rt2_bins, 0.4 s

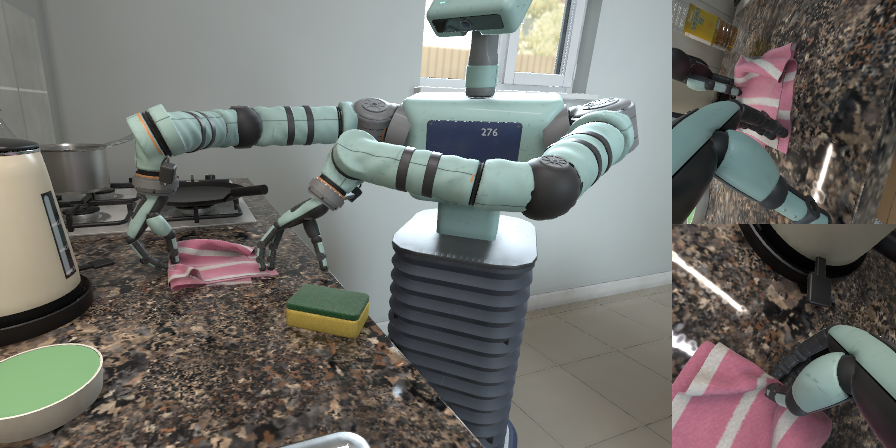R 567 -394 21, -30 40 -86, 51 -70 -50, 1, tips 13 35 103, 18 48 104, 3 49 104. L 469 -221 15, 25 12 -96, -35 94 3, 81, tips 13 10 103, 17 -79 106, 3 -90 106. Camera 1005 99 266, -87 -40 -28, -42 91 2

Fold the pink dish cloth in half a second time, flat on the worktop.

0 128 128 128 128 128 128 255 128 128 128 128 128 128 128 128 128 117 118 128 128 128 128 0 128 128 128 128 128 128 128 128 128
